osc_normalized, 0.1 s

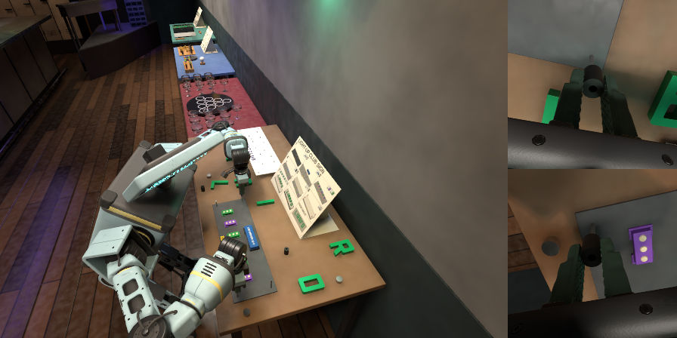R 424 -240 86, 1 0 -100, -35 94 -1, 18. L 383 257 85, -2 0 -100, -35 94 0, 18. Base. Camera 544 -743 1018, -8 78 -62, 100 8 -2

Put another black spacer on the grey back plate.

[0.002, 0.000, -0.020, 0.000, 0.000, 0.000, 0.99, 0.000, 0.000, -0.017, 0.000, 0.000, 0.000, 0.99, 0.000, 0.000, 0.000]
